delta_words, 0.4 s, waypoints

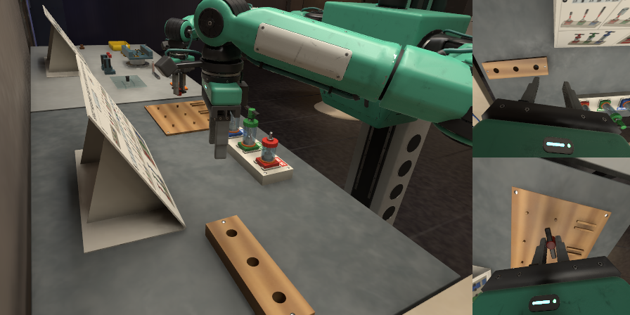R -182 377 1179, -1 100 0, 62 0 78, 18. L -15 268 538, 0 100 0, -23 0 97, 49. Base. Camera 453, 3 48 88, 100 -7 0

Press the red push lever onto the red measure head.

R right 52 up 34 near 136 cw 6 close 18 L right 0 tipaway 0
